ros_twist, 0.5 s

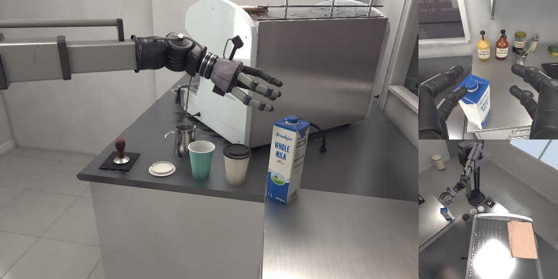R 411 -817 303, -7 -94 -34, -100 7 0, 67, tips 18 -42 147, 18 41 147, -18 41 147, -18 -41 147. Camera -329 -797 519, 89 15 -42, 18 -98 2

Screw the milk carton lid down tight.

twist: {linear: {x: -0.080, y: 0.121, z: 0.004}, angular: {x: -0.01, y: 0.00, z: 0.12}}
gripper: {position: 0.126}
thumb: {thumb_x: 0.000, thumb_y: -0.050, thumb_z: 0.000}
index: {index_x: 0.000, index_y: 0.052, index_z: -0.001}
middle: {middle_x: 0.000, middle_y: 0.052, middle_z: -0.001}
ring: {ring_x: 0.000, ring_y: -0.052, ring_z: -0.001}
